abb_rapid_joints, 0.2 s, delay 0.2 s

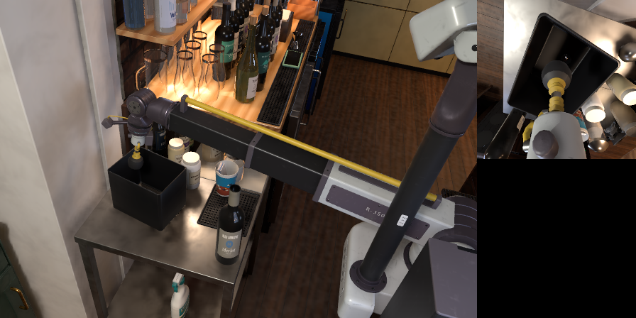R joints -82 94 174 216 6 -88 -38, 155 882 212, -10 12 -99, 87 50 -2, 0. Torso joints 680. Camera -696 399 1046, 75 15 -65, 27 -96 9
MoveAbsJ [-81.8,94.2,173.6,216.2,6.5,-88.1,-37.9], vmax, fine, tool0;
g_MoveTo 0.0;
Set_torso [680.0];

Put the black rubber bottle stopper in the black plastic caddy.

MoveAbsJ [-82.4,88.4,178.7,220.1,7.0,-83.4,-38.3], vmax, fine, tool0;
